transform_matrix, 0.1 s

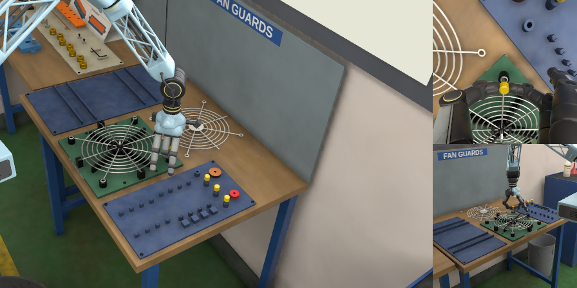R 702 -103 48, -3 -2 -100, -79 -62 4, 12, tips 0 -20 157, 30 95 177, 0 15 160, -30 103 173. Camera -143 -1101 1164, 57 53 -63, 74 -67 11
matrix: 0.619 -0.785 -0.028 0.702 -0.786 -0.618 -0.023 -0.103 0.001 0.036 -0.999 0.048; gripper: 0.012; thumb: 0.000 -0.020 0.157; index: 0.030 0.095 0.177; middle: 0.000 0.015 0.160; ring: -0.030 0.103 0.173

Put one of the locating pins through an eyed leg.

matrix: 0.618 -0.786 -0.027 0.702 -0.786 -0.618 -0.023 -0.103 0.002 0.035 -0.999 0.043; gripper: 0.000; thumb: 0.000 -0.013 0.154; middle: 0.000 0.003 0.154
